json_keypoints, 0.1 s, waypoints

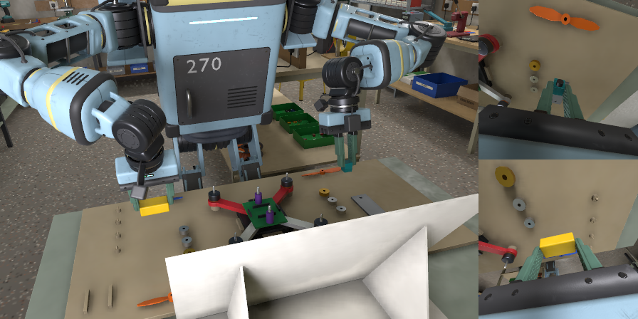R 419 -234 90, -34 0 -94, 1 -100 0, 59. L 392 228 90, 26 0 -97, -1 100 0, 19. Base. Camera 1126 -220 525, -87 21 -45, 26 96 -4
{"right": {"points": [459.9, -234.0, 202.5, 418.6, -194.5, 89.9, 419.5, -273.5, 89.5]}, "left": {"points": [360.6, 227.7, 206.1, 391.5, 246.8, 90.1, 391.9, 208.2, 90.3]}, "base": [0.0, 0.0, 0.000]}

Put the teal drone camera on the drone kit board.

{"right": {"points": [455.2, -255.4, 154.4, 413.4, -221.8, 41.8, 414.6, -289.5, 41.6]}, "left": {"points": [362.9, 245.5, 158.6, 393.6, 259.8, 42.6, 393.9, 231.1, 42.7]}, "base": [0.3, 0.2, 0.000]}
